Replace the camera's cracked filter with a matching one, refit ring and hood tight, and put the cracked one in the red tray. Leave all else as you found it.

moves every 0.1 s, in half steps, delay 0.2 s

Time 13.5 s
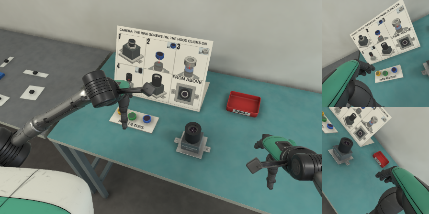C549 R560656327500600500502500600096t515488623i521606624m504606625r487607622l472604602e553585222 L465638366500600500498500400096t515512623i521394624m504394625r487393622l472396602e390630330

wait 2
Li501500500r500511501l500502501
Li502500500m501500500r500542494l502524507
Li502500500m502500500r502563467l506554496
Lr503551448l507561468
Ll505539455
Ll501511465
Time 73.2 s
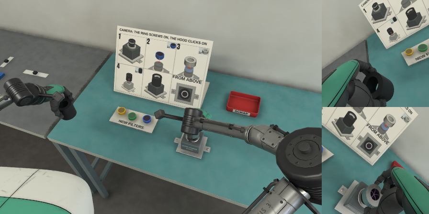C549 R517683375500600499544500590036t516511625i515581626m506544574r490540566l479539559e551590296 L401665393500600500481500402049t515486624i524421626m506423626r490457556l478458551e336621309

R500500498500566498500
R500500500500568498500
R500500502500566500500
R500500500500556500500
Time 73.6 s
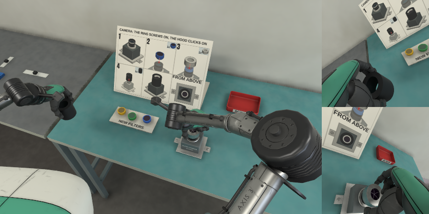C549 R517683375500600500579500561036t516511625i515581626m506544574r490540566l479539559e542589305 L401665393500600500481500402049t515486624i524421626m506423626r490457556l478458551e336621309

R500498500498532500500
R500498500498512500500
hold
hold
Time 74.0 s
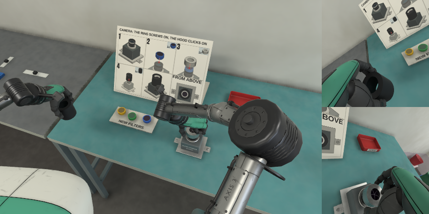C549 R517683375500600499594501533036t516511625i515581626m506544574r490540566l479539559e537590309 L401665394500600500481500402049t515486624i524421626m506423626r490457556l478458551e336621309

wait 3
Rt500504500i500496500
Ri500495500
Rt500505500i500495500
Rt500504500i500495500
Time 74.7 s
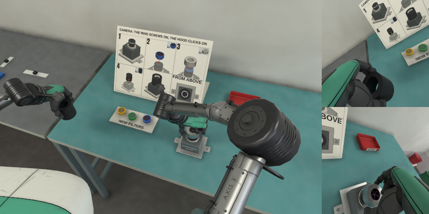C549 R517683375500600499595501533033t516513625i515579626m506544574r490540566l479539559e537590309 L401665393500600500481500402049t515486624i524421626m506423626r490457556l478458551e336621309

Rt500504500i500499500
Rt499500500i500499500
Rt500505499i501493499m500500499r500500499l500500499
Rt500511498i501487498m500500497r500500497l500500497
Rt500514497i501485497l501500497
Rt500513498m500500497r500500497
Rt501515498i502484497m500500497r500500497l501501498
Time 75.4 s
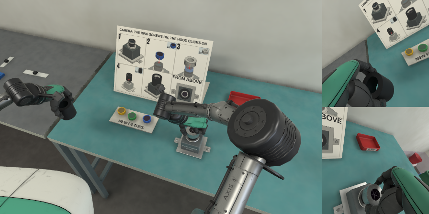C549 R517683375500600499595501533027t516518624i515575625m506544571r490540563l479539557e537590309 L401665393500600500481500402049t515486624i524421626m506423626r490457556l478458551e336621309

Rm500500497l501501498
Rm500500497r500500497l500500498
Rm500500497r500501497l500500498
hold
Rm500500497r500501498l500501498
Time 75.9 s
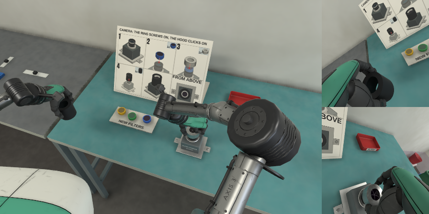C549 R517683375500600499595501533027t516518624i515575625m506544567r490540560l479539554e537590309 L401665393500600500481500402049t515486624i524421626m506423626r490457556l478458551e336621309

hold
hold
Rm500501498r500501498l500501499
hold
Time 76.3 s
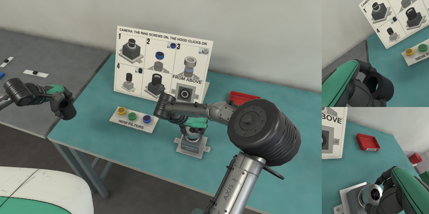C549 R517683375500600499595501532027t516518624i515575625m506544563r490542557l478541552e537590309 L401665393500600500481500402049t515486624i524421626m506423626r490457556l478458551e336621309

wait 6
R498498498500490500500
R500498498500466500500
R500498500500444500500
R500498500502434500500
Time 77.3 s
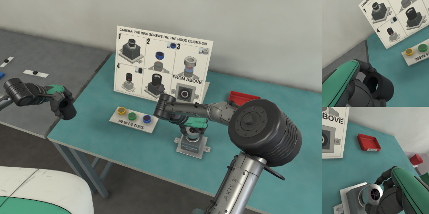C549 R517683375500600499591501541027t516518624i515575625m506545562r490542556l478541551e539590308 L401665394500600500481500402049t515486624i524421626m506423626r490457556l478458551e336621309

R500498498502432500500
R498498498500434500500
R498498500500434500500
R500498500500434500500
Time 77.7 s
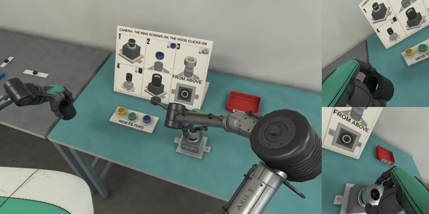C549 R517683375501600499563500577027t516518625i515575625m506545562r490542556l478541551e547589300 L401665393500600500481500402049t515486624i524421626m506423626r490457556l478458551e336621309

R500498498500432502500
R500498498500442502500
R500498500502466500500
hold
